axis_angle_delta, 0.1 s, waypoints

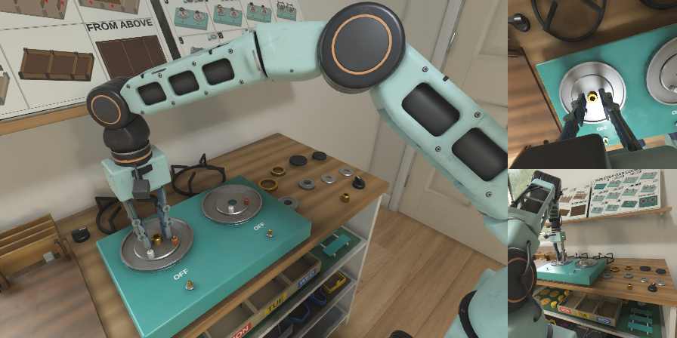R 569 314 866, 0 0 -100, 0 -100 0, 32. Base. Camera 101 426 1291, 66 -53 -53, -64 -77 -2

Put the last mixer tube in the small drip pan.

position: -0.9 -3.3 4.1; rotation: 0.25 0.97 0.00 0.6; gripper: 3.6
base: 0.0 -0.1 0.0
